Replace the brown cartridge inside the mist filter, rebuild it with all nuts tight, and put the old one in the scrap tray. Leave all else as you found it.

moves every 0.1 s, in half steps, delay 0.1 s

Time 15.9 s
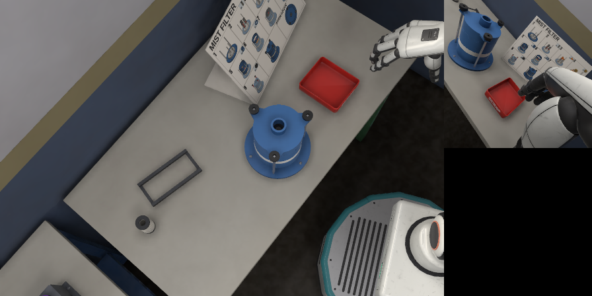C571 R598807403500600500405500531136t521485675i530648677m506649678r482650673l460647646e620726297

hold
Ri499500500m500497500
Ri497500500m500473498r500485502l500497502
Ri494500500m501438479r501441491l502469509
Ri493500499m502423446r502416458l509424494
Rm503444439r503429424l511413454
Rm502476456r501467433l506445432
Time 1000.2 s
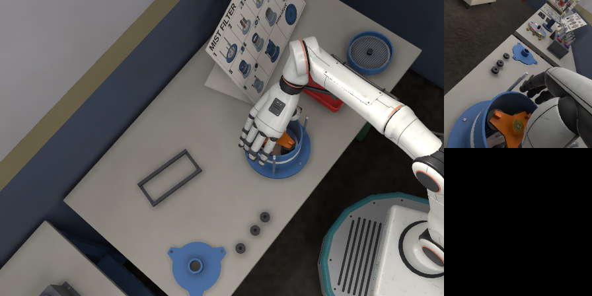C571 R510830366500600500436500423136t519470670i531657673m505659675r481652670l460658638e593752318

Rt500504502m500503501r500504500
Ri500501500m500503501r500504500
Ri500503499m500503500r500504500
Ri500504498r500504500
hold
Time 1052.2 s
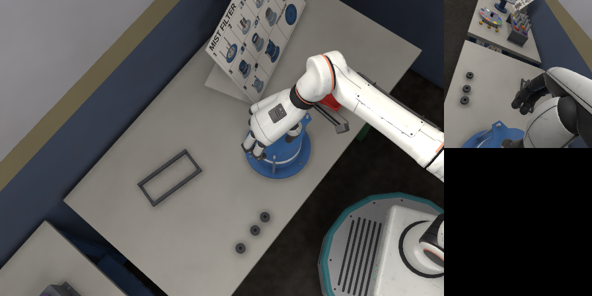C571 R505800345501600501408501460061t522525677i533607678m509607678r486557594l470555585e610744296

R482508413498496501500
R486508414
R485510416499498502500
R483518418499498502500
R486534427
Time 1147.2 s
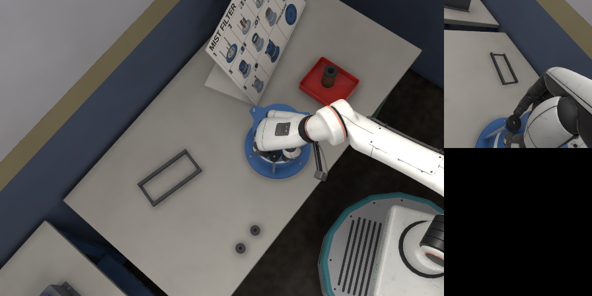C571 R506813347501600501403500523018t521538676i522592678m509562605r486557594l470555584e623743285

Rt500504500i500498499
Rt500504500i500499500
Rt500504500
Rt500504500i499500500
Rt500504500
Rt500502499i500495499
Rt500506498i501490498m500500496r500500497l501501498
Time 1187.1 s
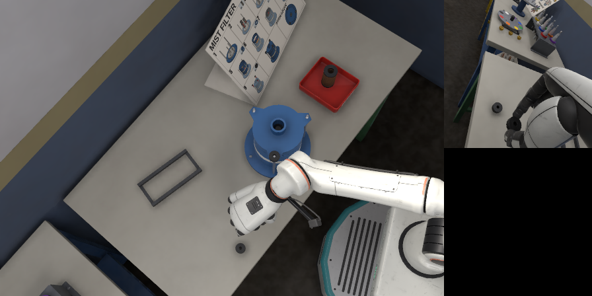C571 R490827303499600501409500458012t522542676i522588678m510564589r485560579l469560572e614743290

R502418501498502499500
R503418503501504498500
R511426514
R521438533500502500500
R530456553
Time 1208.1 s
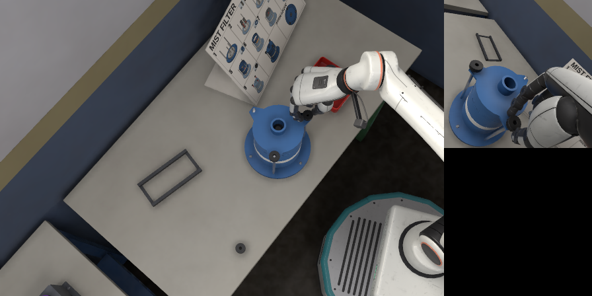C571 R530812376500600500403500522006t511548676i534587679m510563598r486559588l469558579e619743288

Rt511506498i492492497
Rt510507498i494491497
hold
Rt502497500i498501500
Rt500494500i499504500
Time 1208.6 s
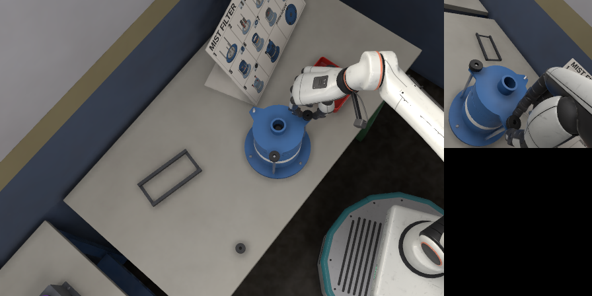C571 R530812376500600500403500522011t522545677i522590679m510563598r486559588l469558579e619743288

Rt498495500i502503500
Rt492498499i508501499
Rt485504500i514496500
Rt482508500i516492500
Rt488509500i512491500
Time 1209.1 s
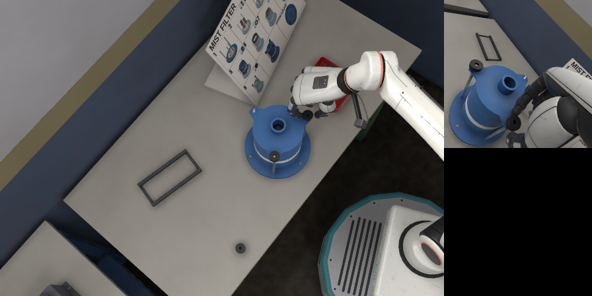C571 R530812376500600500403500522014t510542677i533591679m510563598r486559588l469558579e619743288

Rt497509499i504491499
Rt505510499i497491498
Rt508509499i494490498
Rt507505500i494493498
Rt508504500
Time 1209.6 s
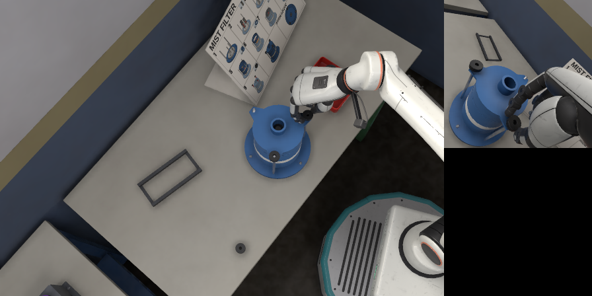C571 R530812376500600500403500522000t505552676i539582679m510563598r486559588l469558579e619743288

Rt508503499i494494497
Rt510503499i493494497
Rt512503498i492494497
R502500501t513504498i492493497
Rt512506498i492492497
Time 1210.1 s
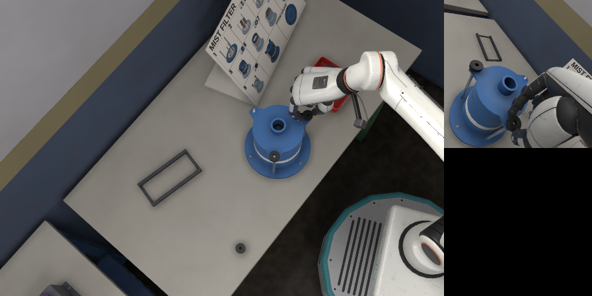C571 R530812376500600500403500522008t512547676i531588679m510563598r486559588l469558579e619743288

Rt510507498i493491497
Rt508508498
Rt503498500i498500500
Rt501495500i500503500
Ri500503500
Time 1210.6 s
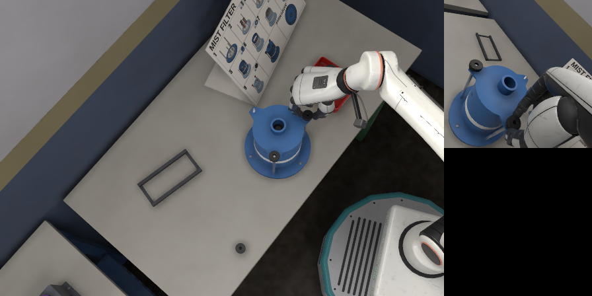C571 R530812376500600500403500522012t522544676i522590679m510563598r486559588l469558579e619743288

Rt495497500i505502500
Rt487501500i512498500
Rt482506500i517494500
Rt484509499i514491499
Rt493509499i506491499
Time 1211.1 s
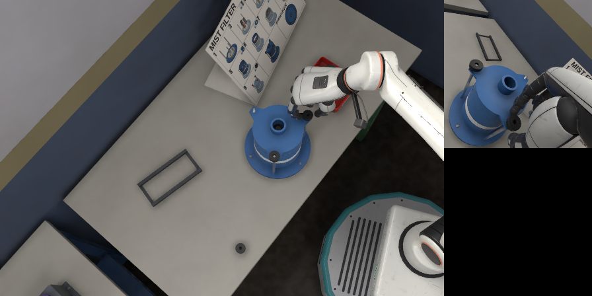C571 R530812376500600500403500522012t507543677i537589679m510563598r486559588l469558579e619743288

Rt502510499i499491498
Rt507510499i495490498
Rt508506500i495492498
Rt507504500i495493498
Rt508503500i495494498
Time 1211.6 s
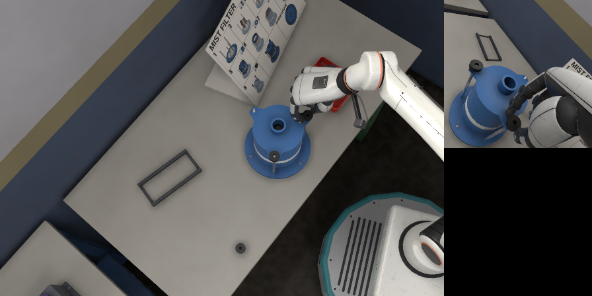C571 R530812376500600500403500522000t505552676i539582679m510563598r486559588l469558579e619743288

Rt509503500i493495498
Rt511503499i492495497
Rt512503498i491494497
Rt513504498i492493497
Rt512506498i493491497
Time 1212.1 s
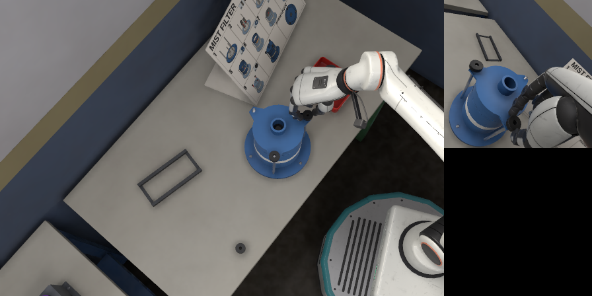C571 R530812376500600500403500522009t512546676i529589679m510563598r486559588l469558579e619743288

Rt510508498i495490497
Rt504499500i496499500
Rt502497500i499501500
Rt501495500i500503500
Rt498496499i503502499
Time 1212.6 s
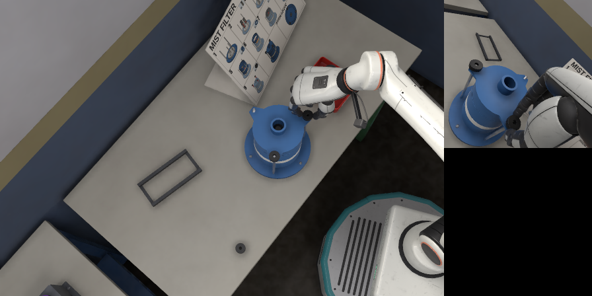C571 R530812376500600500403500522014t521542677i522591679m510563598r486559588l469558579e619743288

Rt490499499i509500499
Rt483505500i515495500
Rt482509500i516492500
Rt490509500i510491500
Rt499509500i502491499
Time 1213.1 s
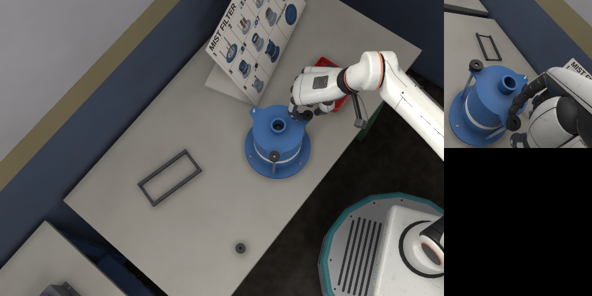C571 R530812376500600500403500522008t503546676i539587679m510563598r486559588l469558579e619743288

Rt506509499i496491498
Rt507509499i494490497
Rt507504500i495493498
Rt507503500i495494498
Rt509503500i494495498
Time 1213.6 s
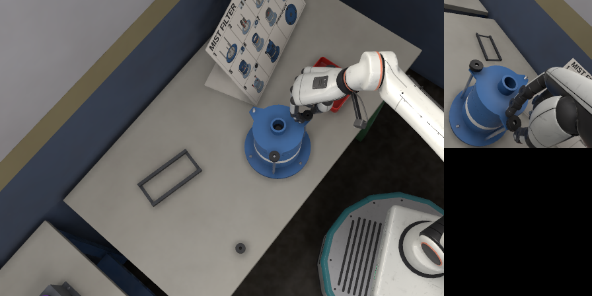C571 R530812376500600500403500522000t505552676i538583679m510563598r486559588l469558579e619743288

Rt510503499i493495498
Rt511503498i492494497
Rt512504498i492493497
Rt512506498i492492497
Rt511507498i494491497
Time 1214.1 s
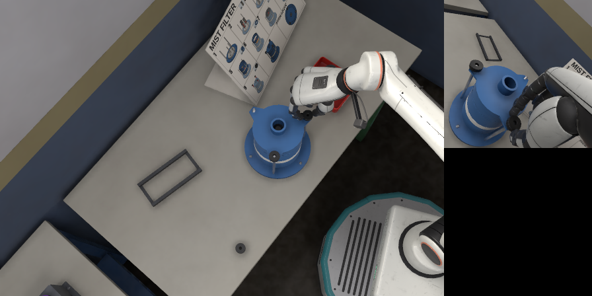C571 R530812376500600500403500522010t514545676i528589679m510563598r486559588l469558579e619743288

Rt509508497
Rt504498499i498500499
Rt501495500i499503500
Ri501503500
Rt494498500i507501500
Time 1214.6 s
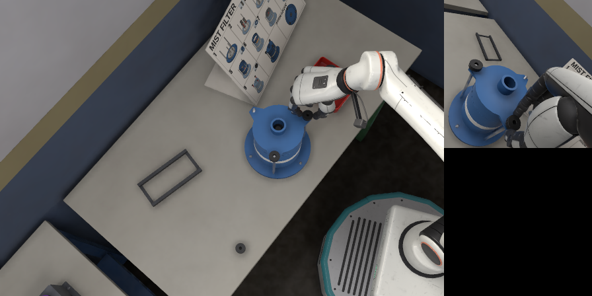C571 R530812376500600500403500522015t522541676i522592679m510563598r486559588l469558579e619743288

R501500498t486503500i513497500
Rt482507500i517493500
Rt486509500i513491500
Rt495509500i505491499
Rt503510499i497491498
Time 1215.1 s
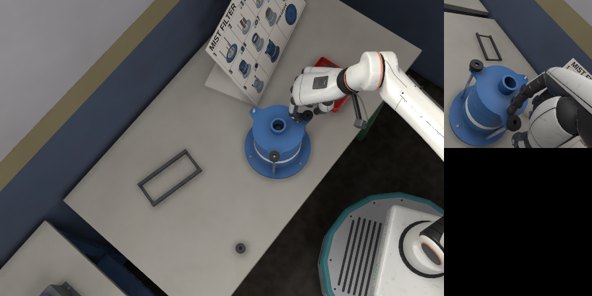C571 R530812376500600500403500522006t502547676i541585679m510563598r486559588l469558579e619743288

Rt507510499i494490498
Rt508505499i495493498
Ri496494498
Rt508503500i495495498
Rt509503499i494495497
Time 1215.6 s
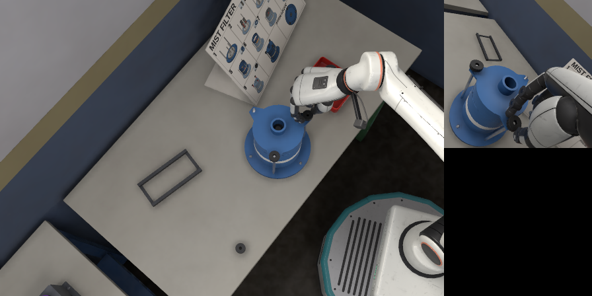C571 R530812376500600500403500522001t506551676i538583679m510563598r486559588l469558579e619743288

Rt511503499i493495497
Rt512503498i492494497
Rt512505498i492493497
Rt511506498i492492498
Rt510507498
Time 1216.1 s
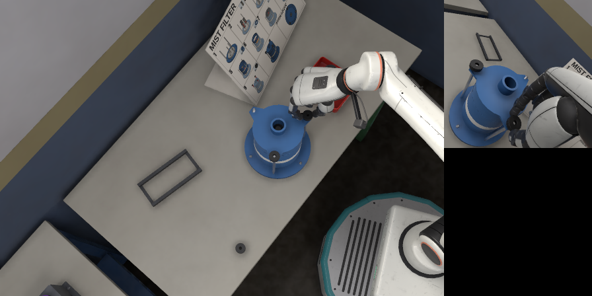C571 R530812376500600500403500522010t516545676i527589679m510563598r486559588l469558579e619743288

Rt504499500i496500500
Rt502496499i499502499
Rt501495499i500503499
Rt496497500i504502500
Rt489500500i511499500
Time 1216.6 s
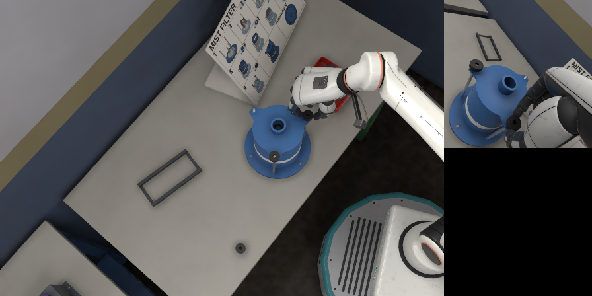C571 R530812376500600500403500522017t522540676i522592678m510563598r486559588l469558579e619743288

Rt483506500i516494500
Rt483509500i515491499
Rt491509500i508491499
Rt500509500i500492499
Rt507510499i495491498
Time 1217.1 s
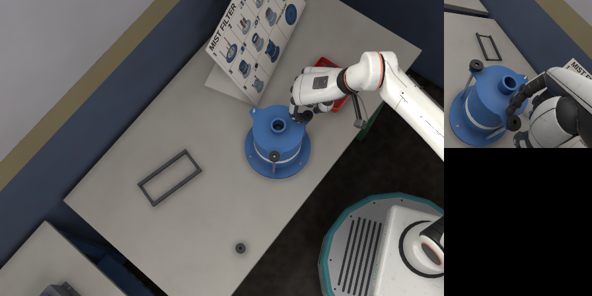C571 R530812376500600500403500522004t502548676i541584678m510563598r486559588l469558579e619743288

Rt507509499i494491498
Rt507505500i495493499
Rt508503500i495494498
Rt509503499i494494497
Rt510503498i493495497
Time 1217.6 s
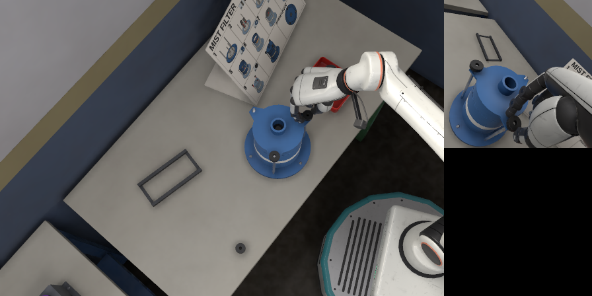C571 R530812376500600500403500522002t506550677i537584679m510563598r486559588l469558579e619743288

Rt511504498i492494497
Rt512505498i492494497
Rt512506498i493492497
Rt510507498i494491498
hold
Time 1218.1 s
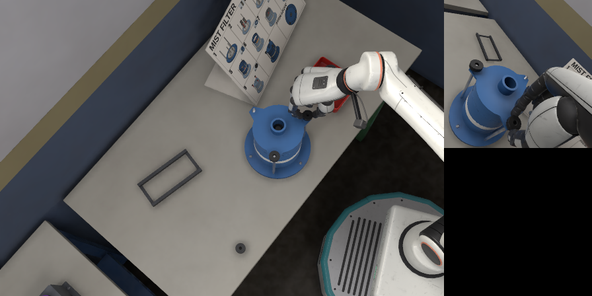C571 R530812376500600500403500522010t518545676i525589679m510563598r486559588l469558579e619743288

Rt502497500i498501500
Rt501495500i500504500
Rt498495499i502503499
Rt492498500i508501500
Rt485503500i514496500
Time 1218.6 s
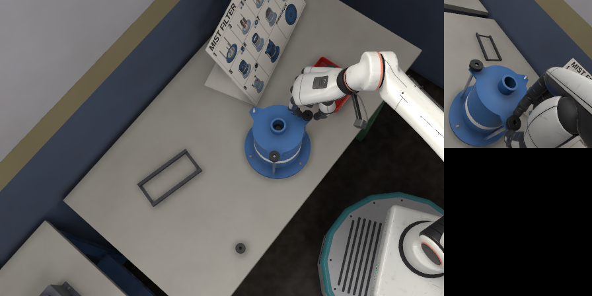C571 R530812376500600500403500522017t521540676i523592679m510563598r486559588l469558579e619743288

Rt482508500i516492500
Rt488510500i512491499
Rt497509500i504492499
Rt505510499i497491498
Rt507509499i494490498
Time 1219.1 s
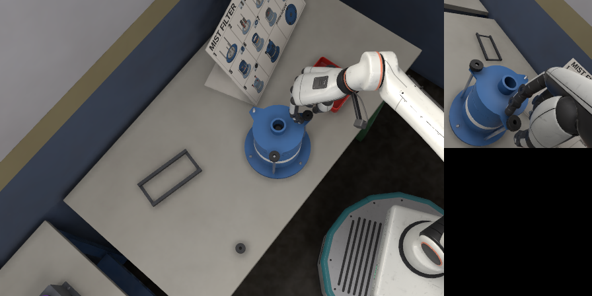C571 R530812376500600500403500522002t503550676i541583678m510563598r486559588l469558579e619743288

Rt507505500i494493499
Rt508504500i495493498
Rt509504499i494494497
Rt510504499i493494497
Rt511504498i492494497
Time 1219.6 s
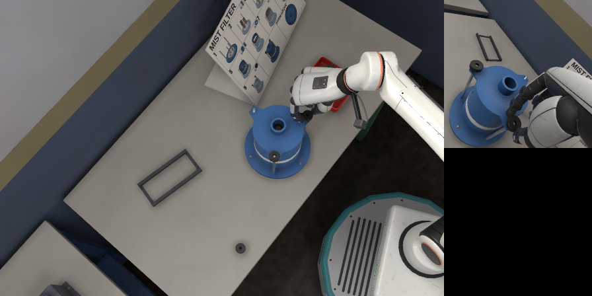C571 R530812376500600500403500522004t507549677i536585679m510563598r486559588l469558579e619743288

Rt512505498i492493497
Rt512506498i493492497
Rt510507498i493491497
Rt508508497
Rt503498499i497500499
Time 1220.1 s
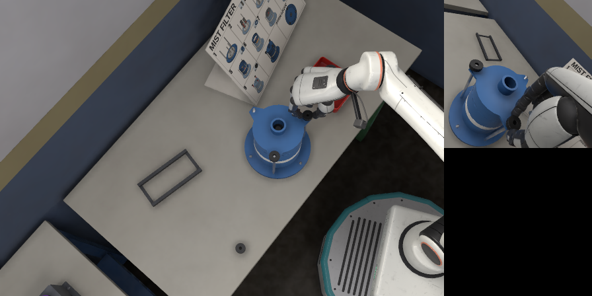C571 R530812376500600500403500522010t520545677i523589679m510563598r486559588l469558579e619743288

Rt501495500i499503500
Rt500495500i501504500
Rt495497500i506502500
Rt487501500i512498500
Rt482507500i516494500
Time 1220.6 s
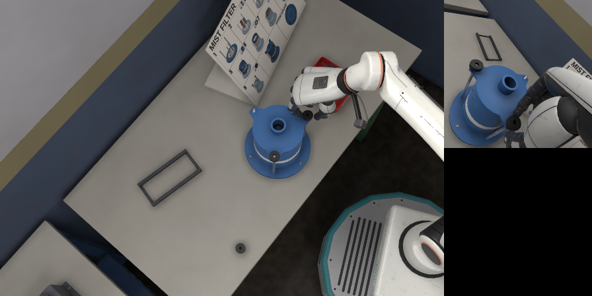C571 R530812376500600500403500522017t519540676i526593679m510563598r486559588l469558579e619743288

Rt484509500i514491500
Rt493509499i507491499
Rt502509499i499491498
Rt507510499i494490498
Rt508506500i494492498
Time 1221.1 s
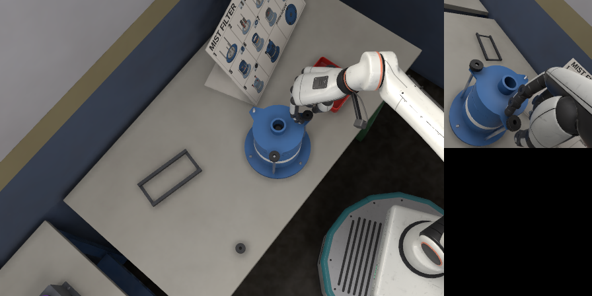C571 R530812376500600500403500522000t504551676i540582678m510563598r486559588l469558579e619743288

Rt507504500i495493498
Rt508504500i495494498
Rt510503499i494495497
Rt511503499i493495497
Rt513503498i492494497
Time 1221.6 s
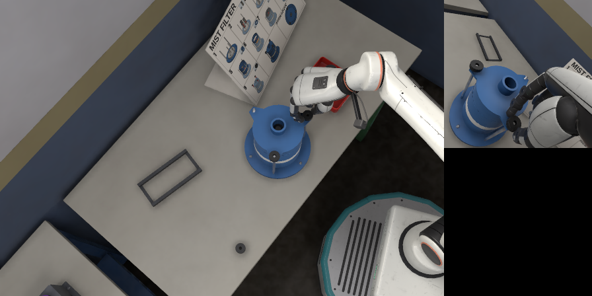C571 R530812376500600500403500522004t507549676i535586679m510563598r486559588l469558579e619743288

R502500501t513505498i492493497
Rt512506498i493491497
Rt509508498i494491497
Rt504499500i496499500
Rt502497500i498502500
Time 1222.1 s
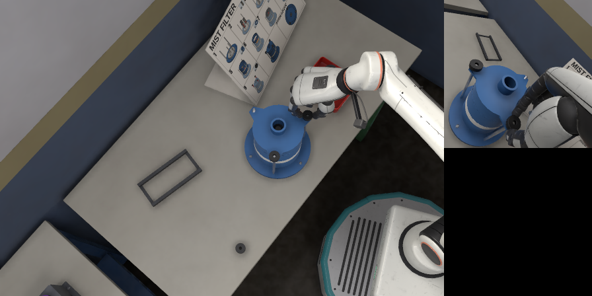C571 R530812376500600500403500522011t521545676i522590679m510563598r486559588l469558579e619743288

Rt501495500i500503500
Rt497496500i503502500
Rt490499500i509500500
Rt483504500i515495500
Rt483509500i516492500
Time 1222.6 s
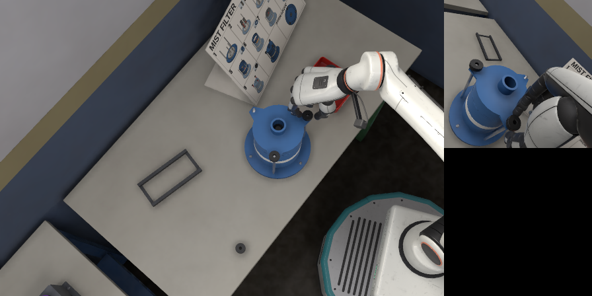C571 R530812376500600500403500522017t515540677i528592679m510563598r486559588l469558579e619743288

Rt489509499i510491499
Rt499510499i502491498
Rt506510499i496491498
Rt508509499i494490498
Rt507504500i495493499
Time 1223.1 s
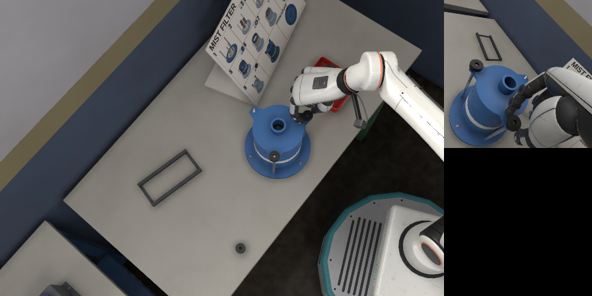C571 R530812376500600500403500522000t504552676i540582678m510563598r486559588l469558579e619743288

Rt507503500i495494498
Rt509503499i494495497
Rt510503499i493495497
Rt512503498i493495497
Rt512504498i492494497
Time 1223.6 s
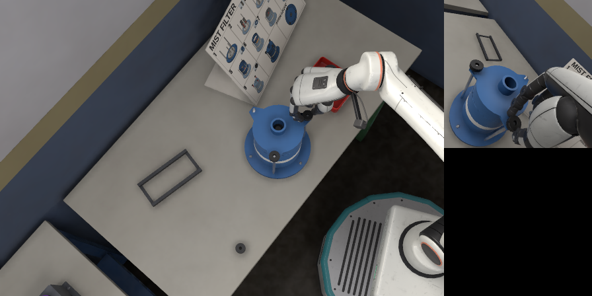C571 R530812376500600500403500522005t509548676i533586679m510563598r486559588l469558579e619743288

Rt512506498i492492497
Rt511507498i493491497
Rt509508498i496490498
Rt504498500i498500500
Rt501495500i499503500
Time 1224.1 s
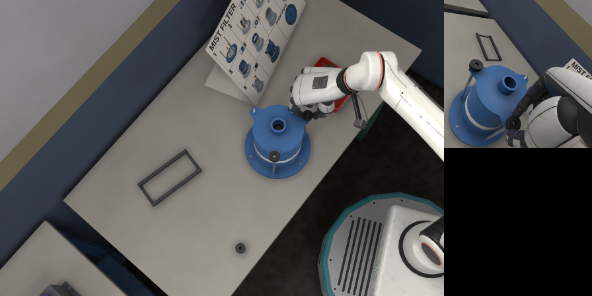C571 R530812376500600500403500522011t521544676i522590679m510563598r486559588l469558579e619743288

Rt499495500i501503500
Rt493498500i507501500
Rt486503500i513497500
Rt483508500i517493500
Rt487509499i513491499
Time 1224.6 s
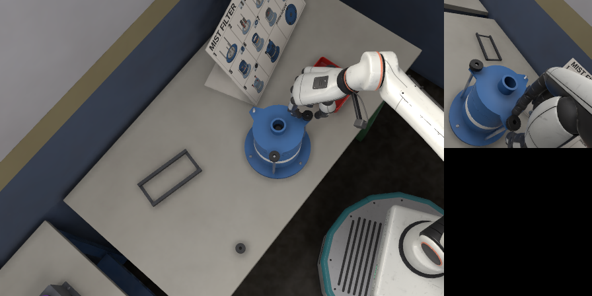C571 R530812376500600500403500522015t511541677i532591679m510563598r486559588l469558579e619743288

Rt495509500i505491499
Rt503509499i498491498
Rt507509499i495491498
Rt508505500i495493499
Ri495494498
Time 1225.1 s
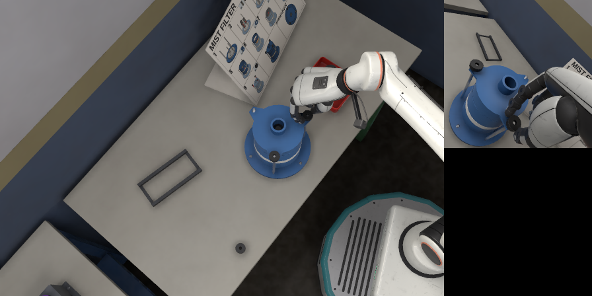C571 R530812376500600500403500522000t505552676i539582678m510563598r486559588l469558579e619743288

Rt508503500i494494498
Rt509503499i493495497
Rt511503498i493495497
Rt512504498i492494497
Rt512505498i492493497
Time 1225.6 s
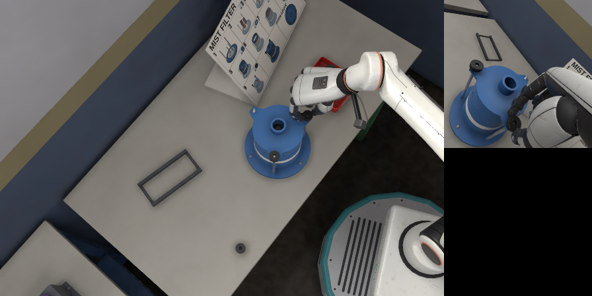C571 R530812376500600500403500522007t511547676i532587679m510563598r486559588l469558579e619743288

Rt512507498i493492497
Rt510508498i495491498
Rt505499500i497499500
Rt503497500i499502500
Rt501495499i500503499
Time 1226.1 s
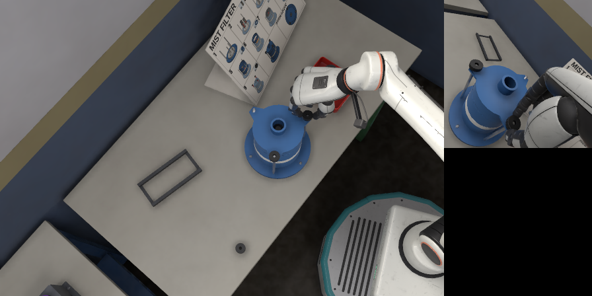C571 R530812376500600500403500522013t521543677i522591679m510563598r486559588l469558579e619743288

Rt497497499i504502499
Rt489500500i511499500
Rt483506500i516494500
Rt483509500i515491500
Rt491509500i508491500
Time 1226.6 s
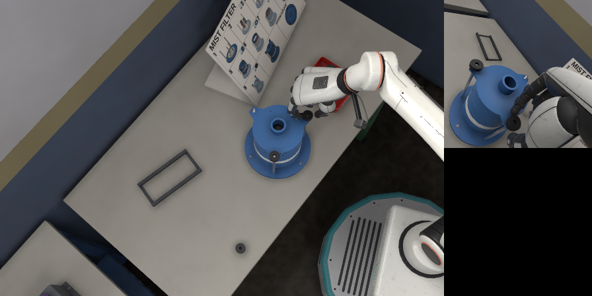C571 R530812376500600500403500522012t508543676i536589679m510563598r486559588l469558579e619743288

Rt500509500i500491499
Rt506510499i495490498
Rt507509499i494491498
Rt507504500i495494498
R502500501t508503500i495494498
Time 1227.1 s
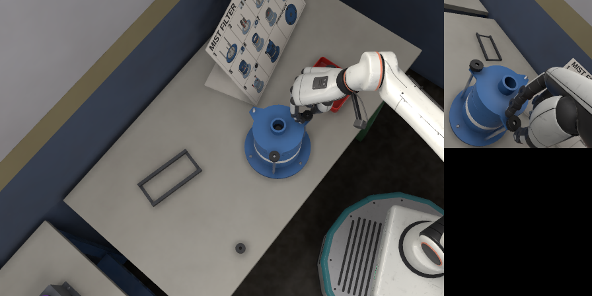C571 R530812376500600500403500522000t504552676i538582679m510563598r486559588l469558579e619743288

Rt510503499i495495497
Rt511503498i493495497
Rt512503498i492495497
Rt512504498i491494497
Rt512505498i493493497
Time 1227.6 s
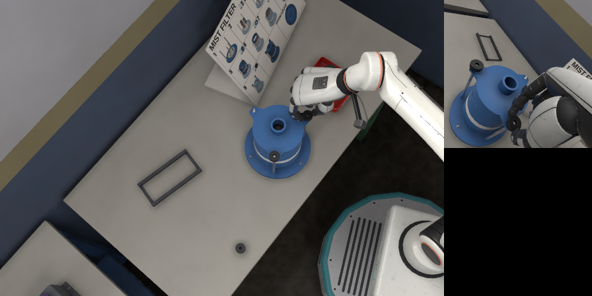C571 R530812376500600500403500522007t512547676i531587679m510563598r486559588l469558579e619743288

Rt511507498i494492497
Ri496491498
Rt506497500i497502500
Rt504495500i499504500
Rt500495500i501504500
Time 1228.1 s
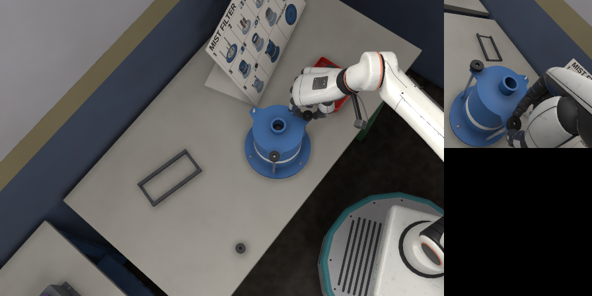C571 R530812376500600500402500522013t521543676i522590679m510563598r486559588l469558579e619743288

Rt492498500i508501500
Rt485503500i514496500
Rt482508500i516492500
Rt488509500i511491500
Rt496509500i503491499
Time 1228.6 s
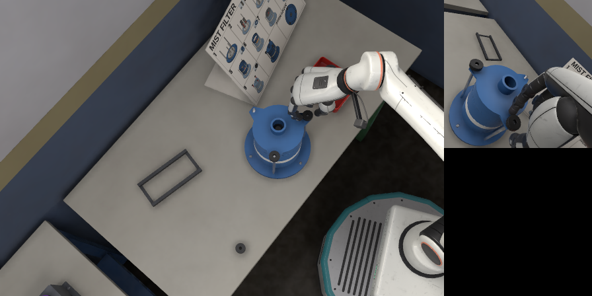C571 R530812376500600500403500522010t504544676i539587679m510563598r486559588l469558579e619743288

Rt505510499i497491498
Rt507510499i494490497
Rt508505500i495493498
Ri495494498
Rt509503499i495494498
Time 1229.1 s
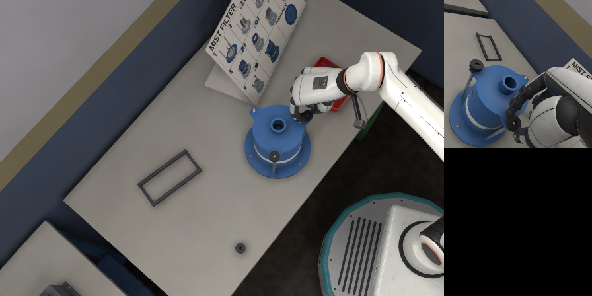C571 R530812376500600500403500522000t505552676i538583679m510563598r486559588l469558579e619743288

Rt510502499i493495498
Rt512502499i492495498
Rt514503499i492495497
Rt515504499i492494497
Rt516505498i493493497
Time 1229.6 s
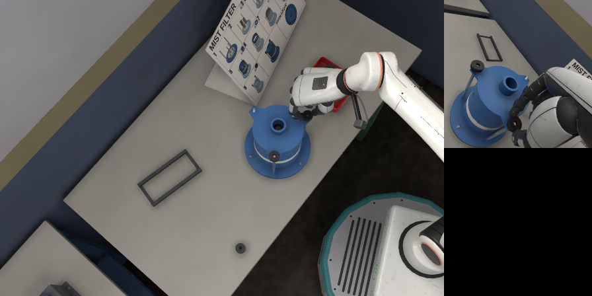C571 R530812375500600499402500522007t509547676i529587679m510563598r486559588l469558579e619743288

Rt515506499i494492498
Rt510497501i496500500
Rt508494501i499504500
Rt505495500
Rt495497500i505502500
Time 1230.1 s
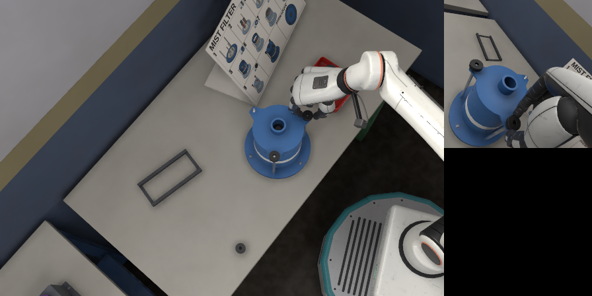C571 R530812376500600500403500522016t522541676i522592679m510563598r486559588l469558579e619743288

Rt487501500i512498500
Rt482506500i516494500
Rt485509500i515492500
Rt493509499i506491499
Rt502510499i499491498
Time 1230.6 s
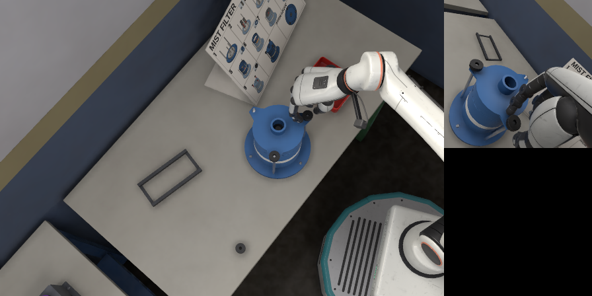C571 R530812376500600500403500522005t502548676i541585679m510563598r486559588l469558579e619743288

Rt507510499i495490498
Rt509506500i495492498
Ri495493498
Rt508504500i495494498
Rt510503499i494494497
Rt512502499i493495497
